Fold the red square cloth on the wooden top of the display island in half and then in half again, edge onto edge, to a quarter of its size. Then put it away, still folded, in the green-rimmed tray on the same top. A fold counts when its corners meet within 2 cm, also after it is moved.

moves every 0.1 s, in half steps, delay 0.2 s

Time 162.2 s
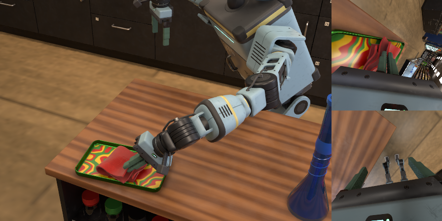C535 R498675620500600500465500594110e496637696 L474712482426566511434425510004e576672523

L500512502
L500512502
L500512500
L500512498
L500510502
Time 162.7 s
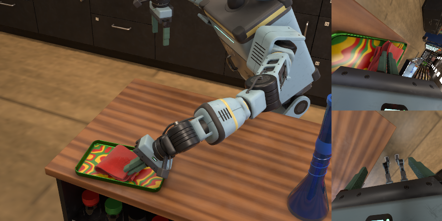C535 R498675620500600500465500594110e496637696 L474715482426566511434425510004e576673522

L500500500
L500498498
hold
hold
hold
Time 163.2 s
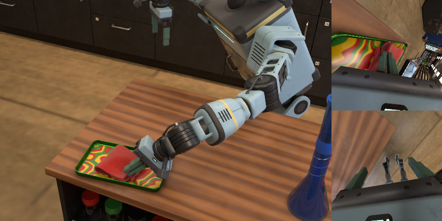C535 R498675620500600500465500594110e496637696 L474715482426566511435425510004e576673522

hold
L501502506
L503500512
L502494510
L501488504
L498484500
L500482500
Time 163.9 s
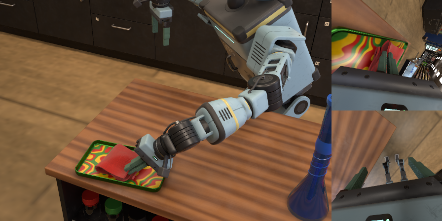C535 R498675620500600500465500594110e496637696 L474714484426566511434425510004e578672522

L500488500
hold
hold
hold
L501500498
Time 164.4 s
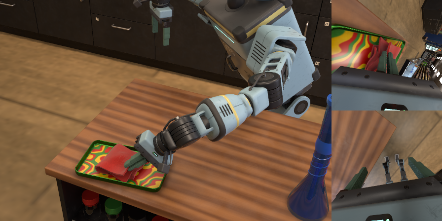C535 R498675620500600500465500594110e496637696 L474712484426566511434425510004e578671522

L505500497500500502516
hold
hold
hold
L501500498500498500506
L507496494
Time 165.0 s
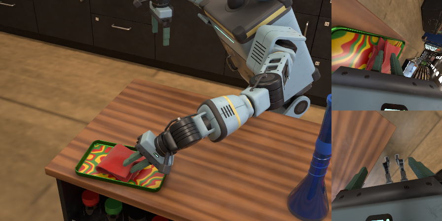C535 R498675620500600500465500594110e496637696 L475712483425566511435425510020e579671522

L514492490500496500508
L517492485500492498500
L517494477499488496504
L513500472500486494500
L510504473500488492500
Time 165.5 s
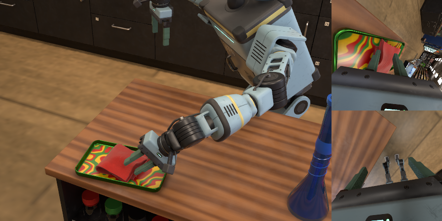C535 R498675620500600500465500594110e496637696 L477711481425566508434425507034e581670521

L504506483499492494500
hold
hold
hold
L496508499500504502500
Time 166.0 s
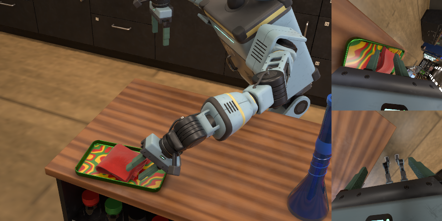C535 R498675620500600500465500594110e496637696 L479711476428570502430428502038e580668521

L489518499500506502500
L487520497500506502500
L485516500500506502500
L490508501
L492504502
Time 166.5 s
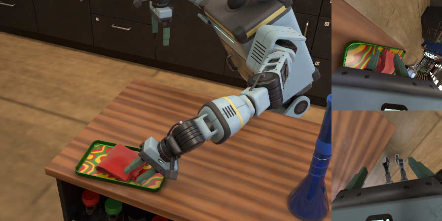C535 R498675620500600500465500594110e496637696 L478714476427569504431427504038e577671522

L496502501
hold
hold
hold
L494500500
L487502499
